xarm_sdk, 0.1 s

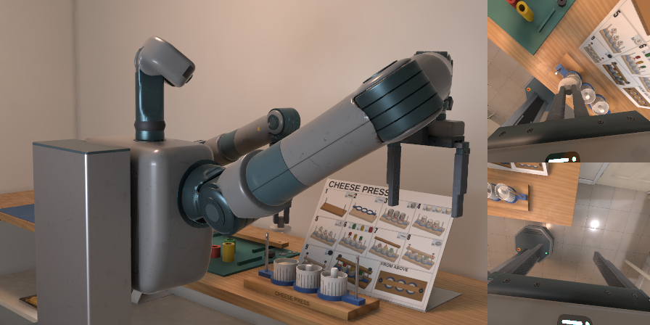R 352 -483 330, 0 0 -100, 0 -100 0, 128. L 509 36 192, 0 1 -100, 79 -61 -1, 17. Base. Camera -814 -1181 592, 69 71 -14, 72 -70 1
right.set_servo_cartesian([351.8, -483.2, 329.8, -179.9, 0.1, 0.0])
right.set_gripper_position(850)
left.set_servo_cartesian([508.6, 36.2, 192.1, -179.7, -0.2, 52.4])
left.set_gripper_position(110)
base.move(0.0, 0.0, 0.0)

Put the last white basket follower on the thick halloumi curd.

right.set_servo_cartesian([351.9, -482.7, 329.9, -179.9, 0.1, 0.0])
left.set_servo_cartesian([509.4, 16.3, 145.2, -180.3, 0.0, 52.4])
left.set_gripper_position(64)
base.move(-0.1, -0.1, 0.0)
